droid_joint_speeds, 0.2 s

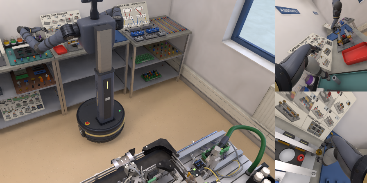R joints 87 30 -108 111 -138 78 -78, 524 -82 87, 0 -1 -100, 99 -14 0, 17, tips 14 25 124, 17 69 126, 6 45 69, -10 42 62, -22 41 56. L joints 38 39 -6 62 102 -91 -77, 581 329 143, 15 -48 -86, -25 83 -50, 96, tips 15 12 123, 21 -106 124, 4 -106 125, -13 -107 122, -28 -104 102. Torso joints 737. Base. Camera -1597 701 1247, 61 -45 -65, -53 -84 8

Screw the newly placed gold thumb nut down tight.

[0.00, 0.00, 0.00, 0.00, 0.00, 0.00, 0.00, 0.90, -0.048, 0.032, 0.000, 0.050, -0.032, 0.000, 0.000, 0.000, 0.000, 0.000, 0.000, 0.000, 0.000, 0.000, 0.000, 0.00, 0.00, 0.00, 0.00, 0.00, 0.00, 0.00, 0.00, 0.000, 0.000, 0.000, 0.000, 0.000, 0.000, 0.000, 0.000, 0.000, 0.000, 0.000, 0.000, 0.000, 0.000, 0.000, 0.000, 0.000, 0.000, 0.00]
